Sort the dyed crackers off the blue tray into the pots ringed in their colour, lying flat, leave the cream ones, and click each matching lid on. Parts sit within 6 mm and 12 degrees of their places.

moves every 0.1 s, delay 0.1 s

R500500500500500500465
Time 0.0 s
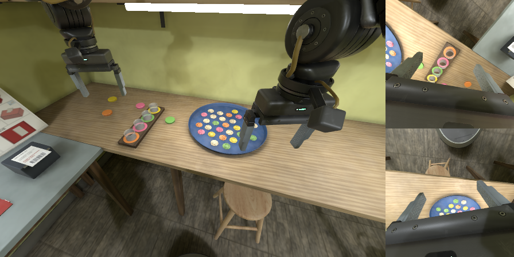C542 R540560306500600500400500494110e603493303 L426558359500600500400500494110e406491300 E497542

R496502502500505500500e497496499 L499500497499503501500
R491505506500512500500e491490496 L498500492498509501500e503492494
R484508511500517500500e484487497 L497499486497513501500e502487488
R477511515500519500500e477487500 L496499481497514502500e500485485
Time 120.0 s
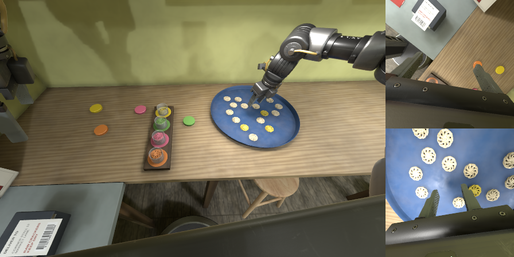C551 R574616384491598517589500545048e615533325 L409555304474596485450500587110e392470264 E491552

R533523500
R519522500499499499500
R509517500
R502509500
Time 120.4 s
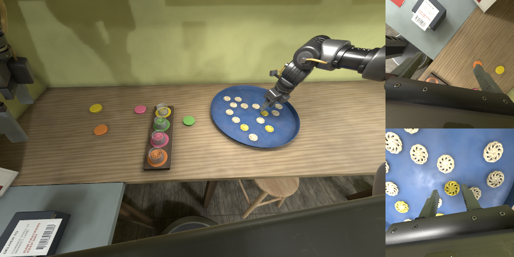C551 R588625384491598515588500548048e620538321 L409555304474595485450500587110e392470264 E491552

hold
hold
hold
hold
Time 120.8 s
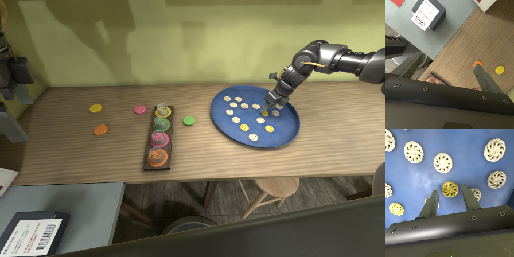C551 R589627384492598515588500548048e620539322 L409555304474596485450500587110e392470264 E491552

R500505500
R500509500
R500511499
R499509500
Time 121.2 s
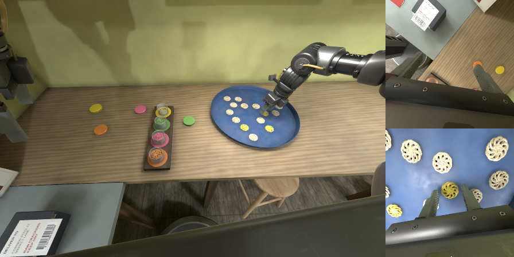C551 R589630384492599515588500548048e620541322 L409555304474596485450500587110e392470264 E491552

R499506500
hold
hold
hold
R500499500500500500488
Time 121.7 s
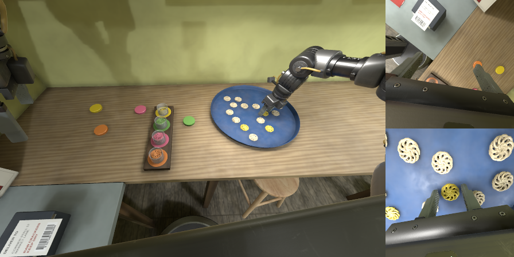C551 R589632384492599515588500548048e620542322 L409555304474595485450500587110e392470264 E491552

hold
hold
hold
R499494499
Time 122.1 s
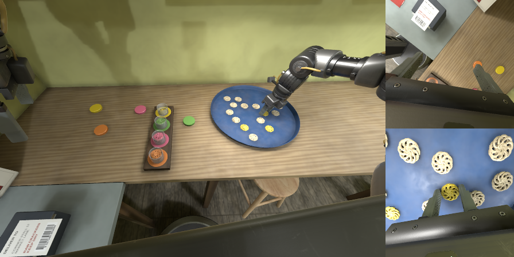C551 R589632384492599515588500548039e620542322 L409555304474595485450500587110e392470264 E491552

R498484499
R491474500500499500500
R479468500500498500500
R466469499500496500500e486480507
